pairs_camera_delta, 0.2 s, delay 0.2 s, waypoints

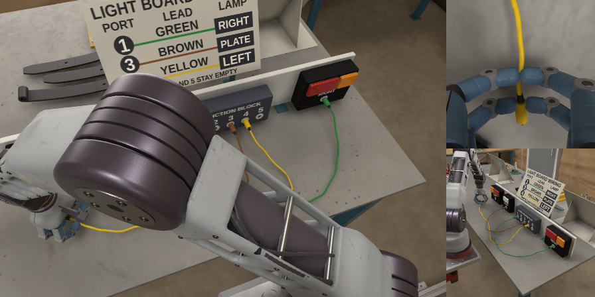R -366 178 712, -3 51 86, -30 82 -50, 0, tips 18 -7 130, 18 7 130, -18 12 129, -18 -12 129. Base. Camera 739, 2 -51 -86

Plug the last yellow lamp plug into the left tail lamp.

position x=-9 y=-15 z=+4 rotation rx=-0.4 ry=+9.0 rz=+15.0 thumb thumb_x=+0 thumb_y=+14 thumb_z=-10 index index_x=+0 index_y=-23 index_z=-17 middle middle_x=+0 middle_y=-21 middle_z=-13 ring ring_x=+0 ring_y=+21 ring_z=-13 | base forward=+0 left=+0 turn_left=+0.0
